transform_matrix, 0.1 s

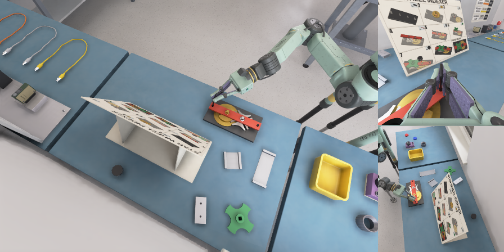R 793 15 108, 83 43 -35, 47 -88 1, 4. Base. Camera 908 441 776, -1 -40 -92, -100 -2 2
matrix: 0.309 0.466 0.829 0.793 0.170 -0.885 0.434 0.015 0.936 0.007 -0.352 0.108; gripper: 0.004
base: 0.000 0.000 0.000

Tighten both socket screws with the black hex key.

matrix: 0.327 0.435 0.839 0.793 0.161 -0.900 0.404 0.017 0.931 0.003 -0.364 0.106; gripper: 0.000
